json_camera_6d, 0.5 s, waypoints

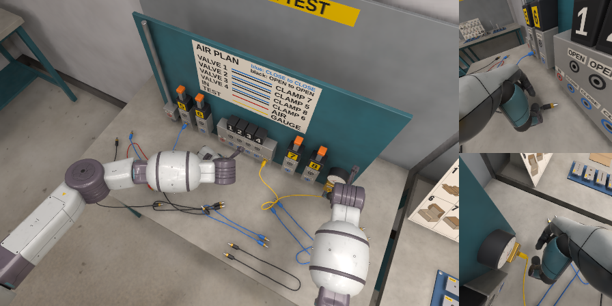R 377 177 1077, -28 -1 96, 78 58 23, 9, tips 24 37 133, 26 79 136, 9 55 93. L -59 32 1242, 19 21 96, 82 51 -27, 9, tips 24 -37 133, 26 -79 135, 8 -54 93. Base. Camera 1949, -3 -47 -88
{"right": {"position": [0.377, 0.177, 1.077], "rotation": [0.558, -0.816, 0.154, 0.782, 0.579, 0.234], "gripper": 0.009, "thumb": [0.024, 0.037, 0.133], "index": [0.026, 0.079, 0.136], "middle": [0.009, 0.055, 0.093]}, "left": {"position": [-0.059, 0.032, 1.242], "rotation": [0.543, -0.836, 0.078, 0.818, 0.506, -0.275], "gripper": 0.009, "thumb": [0.024, -0.037, 0.133], "index": [0.026, -0.079, 0.135], "middle": [0.008, -0.054, 0.093]}, "base": [0.000, 0.000, 0.000]}

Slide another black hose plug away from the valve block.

{"right": {"position": [0.377, 0.177, 1.077], "rotation": [0.558, -0.816, 0.154, 0.781, 0.579, 0.234], "gripper": 0.009, "thumb": [0.024, 0.037, 0.133], "index": [0.026, 0.080, 0.135], "middle": [0.009, 0.055, 0.093]}, "left": {"position": [-0.039, 0.033, 1.278], "rotation": [0.552, -0.831, 0.066, 0.812, 0.518, -0.270], "gripper": 0.009, "thumb": [0.024, -0.037, 0.133], "index": [0.026, -0.079, 0.135], "middle": [0.008, -0.054, 0.093]}, "base": [0.000, 0.000, 0.000]}
